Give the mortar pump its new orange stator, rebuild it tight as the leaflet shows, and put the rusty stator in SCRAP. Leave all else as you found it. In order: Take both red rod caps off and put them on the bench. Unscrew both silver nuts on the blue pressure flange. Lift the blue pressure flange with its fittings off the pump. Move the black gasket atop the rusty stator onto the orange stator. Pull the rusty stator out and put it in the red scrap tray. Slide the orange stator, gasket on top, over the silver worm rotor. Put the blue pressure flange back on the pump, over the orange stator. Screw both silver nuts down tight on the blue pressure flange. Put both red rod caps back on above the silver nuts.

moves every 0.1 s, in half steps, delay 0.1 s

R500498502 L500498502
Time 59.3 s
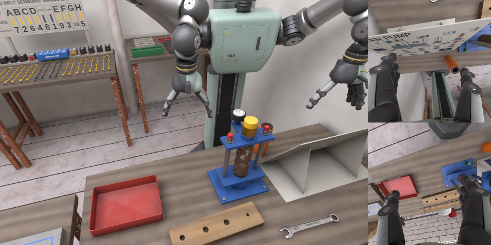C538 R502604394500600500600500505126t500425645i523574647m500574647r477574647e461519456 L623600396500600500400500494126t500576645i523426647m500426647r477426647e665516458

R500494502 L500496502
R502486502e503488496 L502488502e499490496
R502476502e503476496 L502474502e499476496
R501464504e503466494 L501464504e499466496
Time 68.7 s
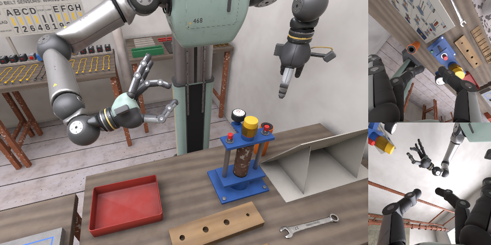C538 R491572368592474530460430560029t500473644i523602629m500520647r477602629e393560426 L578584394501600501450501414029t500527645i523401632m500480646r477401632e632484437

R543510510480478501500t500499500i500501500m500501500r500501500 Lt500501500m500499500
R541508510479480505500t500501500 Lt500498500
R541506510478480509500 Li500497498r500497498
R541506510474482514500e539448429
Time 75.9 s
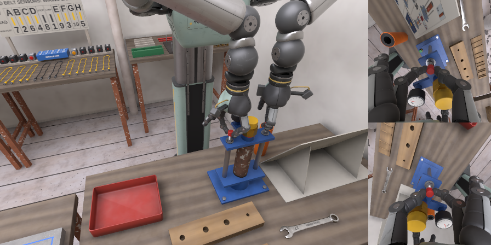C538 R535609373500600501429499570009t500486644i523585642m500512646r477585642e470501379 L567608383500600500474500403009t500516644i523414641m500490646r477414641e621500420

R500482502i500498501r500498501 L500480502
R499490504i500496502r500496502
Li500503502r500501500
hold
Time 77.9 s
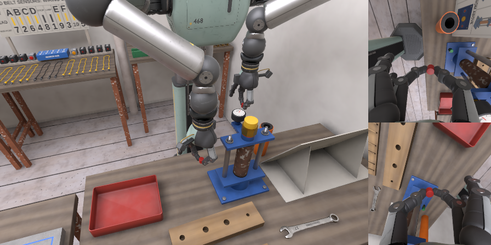C538 R512639367500600500429499570009t500486644i523577645m500512646r477577645e454522376 L559626426500600501521500402009t500516644i523422645m500490646r477420645e619514415

R497594506 L504616499500478500500e496596487
R502590502e512580502 L505614497498478500500e499596494
R502594502e507590507 L505616495498478502500e514616512
R500592502e515578508 L505616495498478502500e522624528
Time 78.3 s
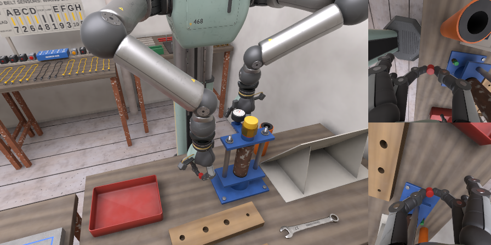C538 R512657368500600500429499570009t500486644i523577645m500512646r477577645e456535376 L560648425500600501535501406009t500516644i523422645m500490646r477420645e618530413

R500586502e521560509 L507614495500478500500e519618535
R502570502 L507600497500482500500
R500554502e511546510 L504582499498488500500e504572529
R500536502e502538510 L500558500e506558527
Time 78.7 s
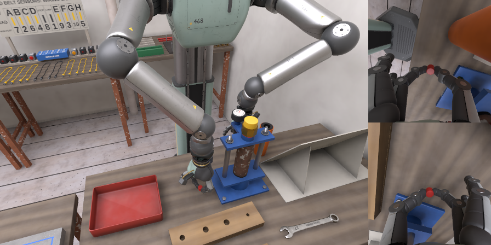C538 R512675368499600500429499570009t500486644i523577645m500512646r477577645e460549377 L561672424500600501549501413009t500516644i523422645m500490646r477420645e621554419

R498522502e499528508 L498534502e505538519
R500508502 L500514502e503514509
R500502502
hold
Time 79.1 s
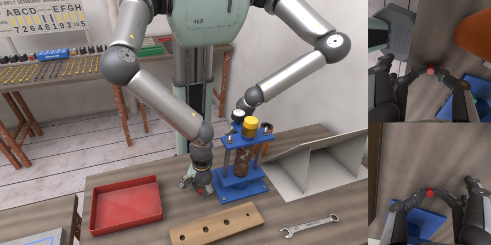C538 R512679368500600500429500570009t500486644i523577645m500512646r477577645e460555379 L561678424500600500550500413009t500516644i523422645m500490646r477420645e622563423

hold
Rt500515493m500473486 Lt500484493m500525487r500501500
Rt500505498m500490496 Lt500494498m500509496
Rt500499500m500500501 Lt500501500m500500501r500499500
Rm500501500 Lm500500499r500499500
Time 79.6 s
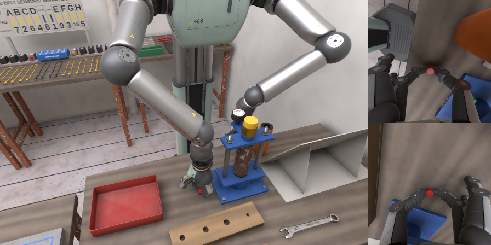C538 R512680368500600500429500570011t500485644i523577645m500513647r477577645e460555379 L561678424500600500550500413011t500517644i523422645m500488646r477421645e622563423

Lt500501500m500500499
Rt500500499m500501499 Lt500501500m500500499
Rt500497500m500502499 Lt500503500m500498500
Rt500492500i500508496m500508499r500508496 Lt500507500i500492496m500492500r500493496
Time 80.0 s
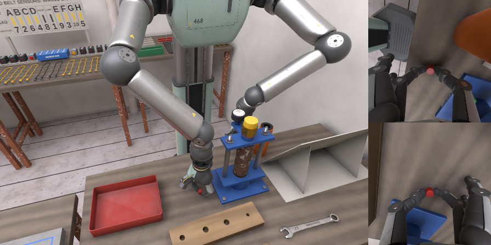C538 R512679368500600500429500570014t500483644i523577645m500515647r477577645e460555379 L561678424500600500550500413014t500519645i523422645m500487646r477420645e622563423

Rt500491501i500514492m500508500r500514492 Lt500508500i500484491m500491500r500487492
Rt500494501i500517490m500505500r500517490 Lt500505500i500484490m500493500r500483489
Rt500498501i500513491r500513491 Lt500501500i500485490r500487491
Ri500511492r500511492 Lt500498500i500490492r500489492
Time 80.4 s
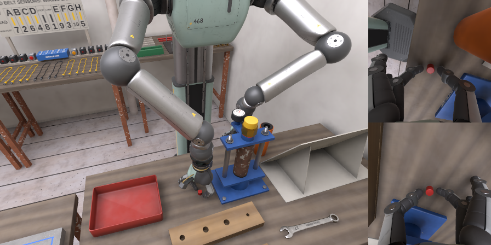C538 R512679368500600500429500570028t500476644i523589639m500522646r477589639e460555379 L561678424500600500550500413029t500525645i523409638m500479646r477409638e622563423

R500496502i500509493r500509493 L500498502t500498500i500493495
R500490502 L500486502r500496496
R500480502 L500468502i500498498r500498498
R502466502500502498500 L497442504500504502500i500499499
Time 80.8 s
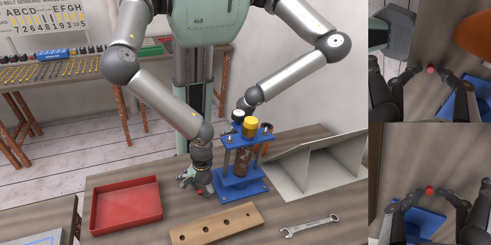C538 R512678368500600500429500570028t500476645i523602630m500522646r477602630e459554379 L561676424500600500550500413028t500524645i523398630m500478646r477399630e622561423

R502452502 L497418504499508504500
R502436502505500497500 L497398506499514506500e527434492
R502424502507498495500 L499386508499516508500e531420495
R502416502507500495500 L497382508499518508500
